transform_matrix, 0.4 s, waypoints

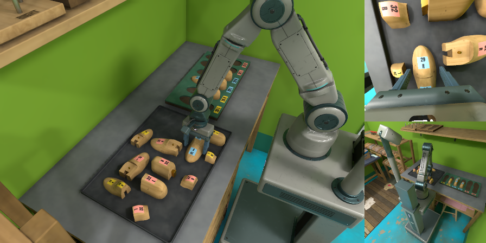R 437 137 28, 1 13 -99, 100 -8 0, 74. Base. Camera 202 727 802, 31 -63 -71, -90 -44 0
matrix: 0.076 0.997 0.006 0.437 0.989 -0.076 0.127 0.137 0.127 -0.004 -0.992 0.028; gripper: 0.074
base: 0.000 0.000 0.000

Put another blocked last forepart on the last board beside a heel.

matrix: 0.076 0.997 0.007 0.437 0.989 -0.076 0.127 0.138 0.127 -0.003 -0.992 0.023
